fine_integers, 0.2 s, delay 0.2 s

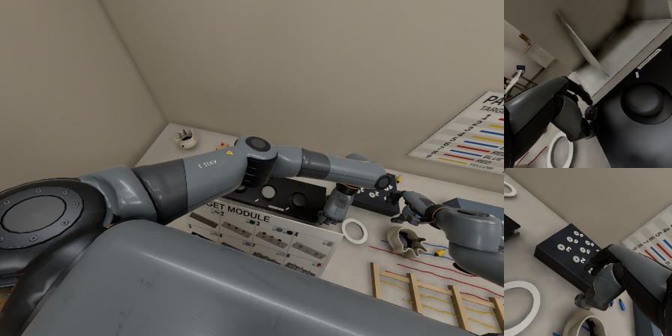R 451 -399 106, 0 1 -100, 100 2 0, 52, tips 17 12 124, 27 81 124, 6 81 125, -13 40 67. L 379 -176 62, 1 0 -100, 99 -12 1, 24, tips 16 -19 123, 26 -74 125, 6 -43 74, -13 -40 66. Base. Head 17 57. Camera 117 20 687, 52 16 -84, 29 -96 0
45084,-39941,10638,-21910,-22445,-84,5204,1713,1249,12371,2666,8089,12437,560,8117,12458,-1310,4027,6722,37918,-17582,6218,23450,20788,92,2371,1636,-1864,12306,2602,-7425,12456,560,-4345,7438,-1310,-4008,6615,0,0,0,2994,10004

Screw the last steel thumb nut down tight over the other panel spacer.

45077,-39909,10636,-21913,-22447,-70,5152,1725,1265,12373,2661,8056,12413,560,8129,12458,-1311,4030,6750,38131,-17592,6138,17497,25995,23,2338,1645,-1816,12311,2603,-7328,12455,560,-4352,7460,-1319,-4015,6649,-1,3,0,2988,10002
